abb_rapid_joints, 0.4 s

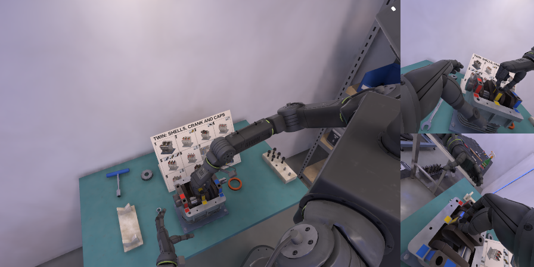R joints 46 22 -78 94 50 -50 -1, 433 64 225, 0 0 -100, 34 94 0, 8, tips 14 25 105, 13 53 106, 5 38 58, -8 34 52, -18 34 47. L joints 37 63 -97 89 56 42 67, 417 206 226, 13 -92 -36, -98 -7 -20, 81, tips 12 25 95, 18 -104 95, 3 -104 96, -10 -104 93, -24 -101 75. Torso joints 937. Base. Camera 138 363 976, 48 -50 -72, -75 -66 -4
T_ROB_R: MoveAbsJ [45.9,21.5,-77.8,94.3,49.9,-50.1,-1.2], vmax, fine, tool0;
T_ROB_R: g_MoveTo 7.8;
T_ROB_R: Set_thumb [13.9,24.9,104.9];
T_ROB_R: Set_index [13.1,52.6,105.9];
T_ROB_R: Set_middle [5.3,38.0,58.3];
T_ROB_R: Set_ring [-8.4,34.5,52.4];
T_ROB_R: Set_little [-18.2,33.7,47.2];
T_ROB_L: MoveAbsJ [36.6,62.6,-97.4,89.4,56.2,42.4,66.5], vmax, fine, tool0;
T_ROB_L: g_MoveTo 80.6;
T_ROB_L: Set_thumb [12.4,25.1,95.0];
T_ROB_L: Set_index [17.6,-103.5,95.3];
T_ROB_L: Set_middle [3.4,-103.9,96.2];
T_ROB_L: Set_ring [-10.4,-104.5,92.8];
T_ROB_L: Set_little [-24.4,-100.7,75.2];
Set_torso [936.6];
Set_base [0.0,0.0,0.0];

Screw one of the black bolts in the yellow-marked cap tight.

T_ROB_R: g_MoveTo 1.3;
T_ROB_R: Set_thumb [1.4,29.8,104.1];
T_ROB_R: Set_index [23.9,47.8,105.2];
T_ROB_R: Set_middle [5.3,37.9,57.4];
T_ROB_R: Set_ring [-8.4,34.5,52.5];
T_ROB_R: Set_little [-18.1,33.7,47.3];
T_ROB_L: Set_thumb [12.9,25.8,94.0];
T_ROB_L: Set_index [17.5,-103.8,94.8];
T_ROB_L: Set_middle [3.5,-104.7,96.4];
T_ROB_L: Set_little [-24.3,-100.3,75.8];
